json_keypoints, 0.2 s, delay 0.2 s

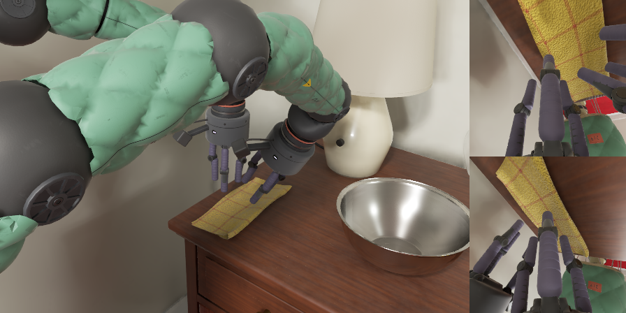R 677 -84 944, -3 50 -87, 6 -87 -50, 41. L 671 -10 937, -1 2 -100, 7 -100 -2, 41. Camera 58 -523 1413, 69 55 -47, 63 -78 1
{"right": {"points": [680.5, -143.5, 1048.0, 674.9, -57.5, 959.1, 678.4, -110.2, 928.7]}, "left": {"points": [672.9, -11.9, 1057.4, 673.4, -40.2, 936.8, 669.4, 20.6, 938.0]}}

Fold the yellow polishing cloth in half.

{"right": {"points": [680.0, -145.0, 1022.2, 674.5, -58.9, 933.4, 678.1, -111.7, 903.0]}, "left": {"points": [672.3, -17.4, 1032.5, 672.9, -45.5, 912.0, 668.9, 15.2, 913.2]}}
